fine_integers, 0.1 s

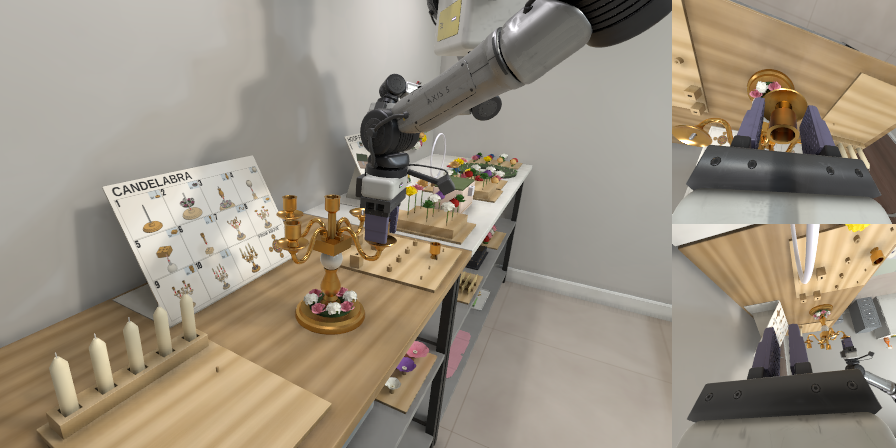R 222 -255 301, 28 49 -82, -86 50 0, 15. L 260 402 220, 2 -2 -100, 40 92 -1, 46. Base. Camera 333 1071 473, 1 -94 -34, -100 -2 2
22209,-25493,30050,-12896,22424,4073,1465,26000,40205,21959,6310,30531,-289,4571,0,0,0

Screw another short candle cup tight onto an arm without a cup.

22185,-25519,30033,-12896,22424,4072,1465,26003,40201,21961,6329,30526,-288,4171,3,5,2
